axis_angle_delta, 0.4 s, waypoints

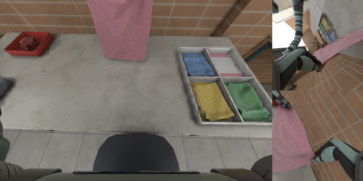R 648 -52 387, 11 -7 -99, 95 31 8, 0, tips 12 32 106, 17 43 106, 5 42 107. L 649 172 371, 79 -49 -38, 53 85 -1, 0, tips 9 -38 105, 18 -40 105, 1 -41 106. Base. Head 0 49. Camera 192 1 451, 46 0 -89, 0 -100 0

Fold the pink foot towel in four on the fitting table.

right position: -0.3 0.0 -1.7; rotation: -0.08 -0.86 -0.51 0.1; thumb: 0.4 2.8 -1.1; index: -0.1 -1.6 -0.7; middle: -0.1 -1.0 -0.5
left position: -0.3 0.0 -1.7; rotation: 0.40 0.44 0.80 2.3; thumb: 0.5 -2.2 -0.9; index: -0.2 1.4 -0.6; middle: 0.3 0.9 -0.4
